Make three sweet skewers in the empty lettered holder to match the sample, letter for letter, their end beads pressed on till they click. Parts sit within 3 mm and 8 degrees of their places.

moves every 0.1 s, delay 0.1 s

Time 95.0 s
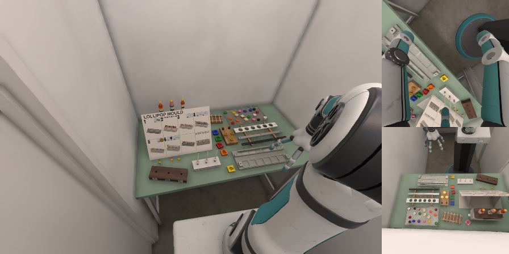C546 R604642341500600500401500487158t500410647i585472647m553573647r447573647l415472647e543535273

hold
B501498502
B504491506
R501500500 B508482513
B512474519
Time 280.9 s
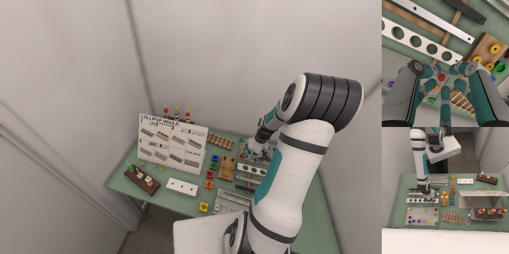C546 R585688373498600500428499570033t500475647i523492647m514520646r486520647l476492646e558550310

R551507515501497499500
R551506515501497499500
R551506515500497499500
R550506515500497499500
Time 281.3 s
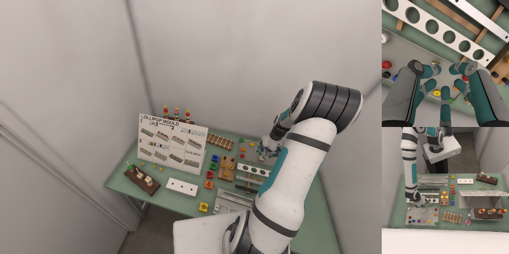C546 R607692379499600500425499566033t500475647i523492647m514520646r486520647l476492646e569559316

R549506516500497499500
R548505515
R547506514501498499500
R544506512501497499500
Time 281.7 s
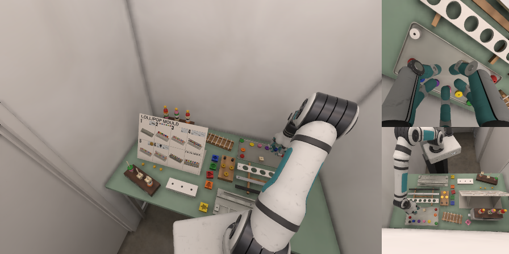C546 R628695386499600500423499563033t500475647i523492647m514520646r486520647l476492646e579571321

R540507511500497499500
R533511510500498499500
R527516509
R517520506501499499500
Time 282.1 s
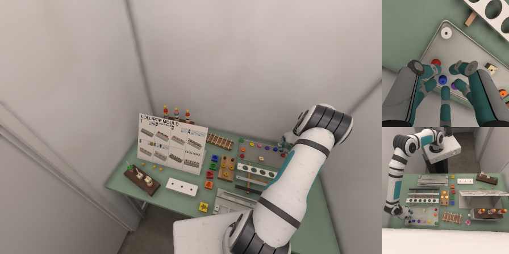C546 R643700391499600500421500561033t500475647i523492647m514520646r486520647l476492646e587584325

R509523504
R504522502
R502519501
R501515500
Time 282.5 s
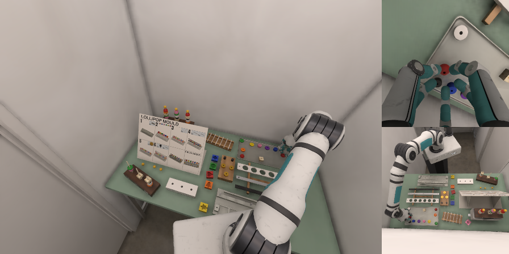C546 R647710392500600500420500560033t500475647i523492647m514520646r486520647l476492646e590592327

R499512500
R499508500
R499504500
R499501499
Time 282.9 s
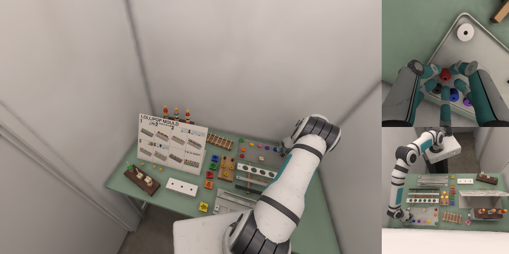C546 R647714393500600500420500560033t500475647i523492647m514520646r486520647l476492646e591595328

hold
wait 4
R498498499
hold
R498499499
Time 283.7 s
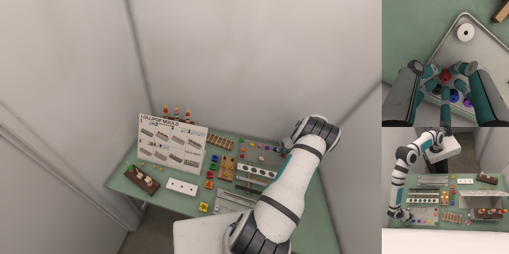C546 R646714392500600500420500560033t500475647i523492647m514520646r486520647l476492646e591595328

hold
hold
R500499499
R500501499
R499503500
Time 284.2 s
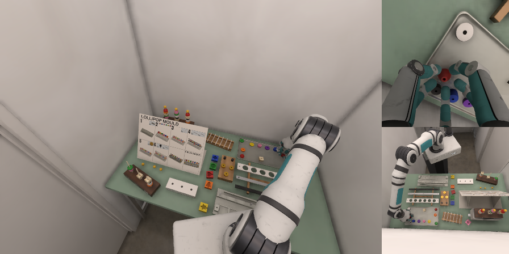C546 R646714393500600500420500560033t500475647i523492647m514520646r486520647l476492646e591595328

R499505500
R499506499
R499506498
R500503499
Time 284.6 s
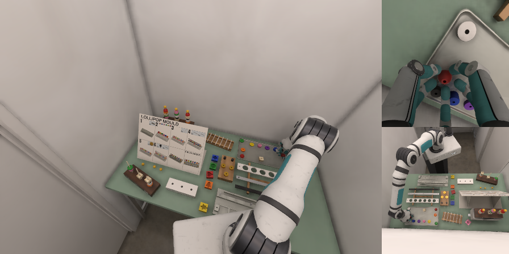C546 R646717393500600500420500560033t500475647i523492647m514520646r486520647l476492646e591597328

R500501500
R499500499
hold
R499500499
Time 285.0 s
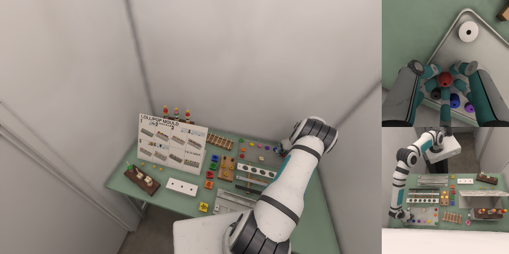C546 R646718393500600500420500560032t500476647i523492647m515520646r486519647l477492647e591598329

hold
Rt500502500i499501500m500499500r501498500l501500500
Rt500505500i495502500m498496500r503496500l504501500
hold
Rt500505500i495502500m497497500r503496500l505502500
Ri495502500m497496500l505502500
Rt500500499i499500500r500499500l502501500
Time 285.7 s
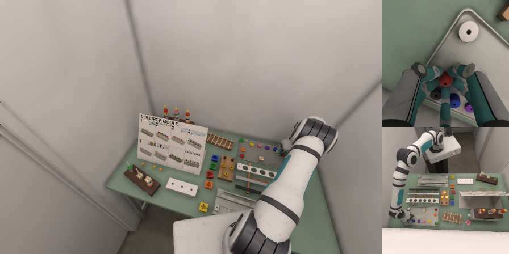C546 R646717393500600500420500560025t500480647i519494647m512517647r488517647l480494647e591598329

Rt500503498i496501498m498498498r502496498l503501498
Rt500507497i491503495m495494496r506491495l509503495
Rt500512495i485505492m492489493r509487492l514505492
Rt500512494i484505491m491488492r510486491l516505491
R499497498
R499493498l515504492
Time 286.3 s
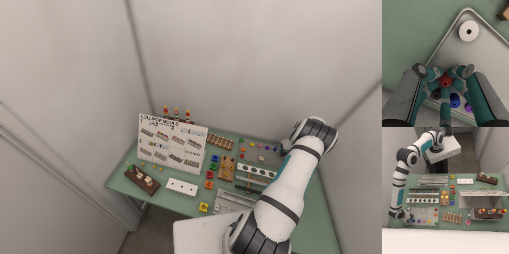C546 R646718393500600500420500560022t500481646i518494646m511516646r489516647l481494646e591597328

R499486499
R499480499
R497475497
R495471494500501500500
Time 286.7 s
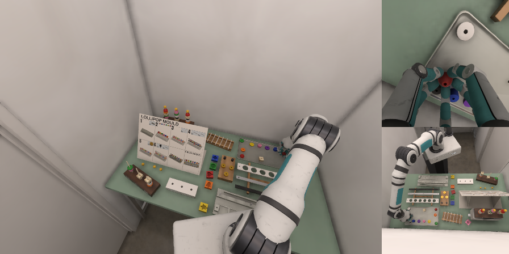C546 R646712393500600500420500560022t500481646i518494646m511515646r489516647l481494646e590592327

R488467491
R480467488500502500500
R468473486
R457481484500502501500
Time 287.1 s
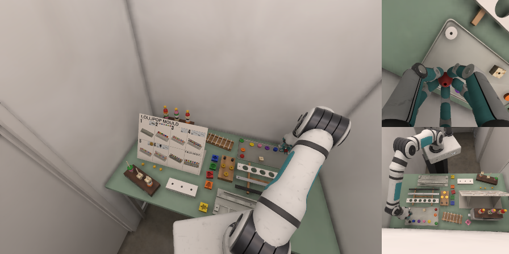C546 R638698388500600501422500562022t500481646i518494646m511515646r489516647l481494646e584577323

R451487484499502501500
R449489484499502500500
R448490485500502500500
R448489485500502501500
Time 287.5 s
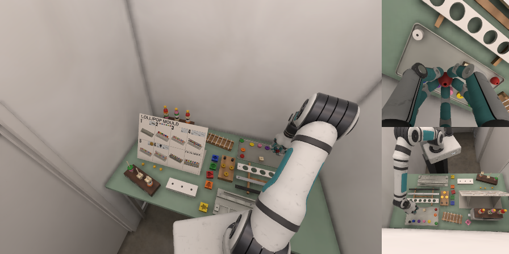C546 R619693383501600500423500564022t500481646i518494646m511515646r489516647l481494646e573563318

R448490485499502501500
R448490485500502501500
R449491485500502501500
R450490485500502500500
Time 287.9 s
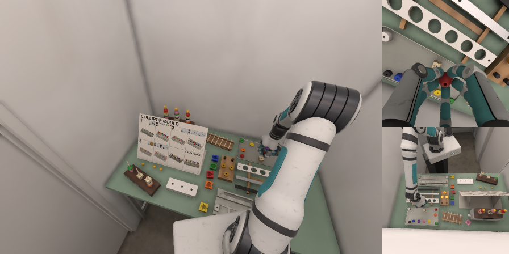C546 R597690377500600501425500567022t500481646i518494646m511515646r489516647l481494646e561553313

R450490484500502500500
R450490483499502501500
R450491483499502501500
R450491483500502501500
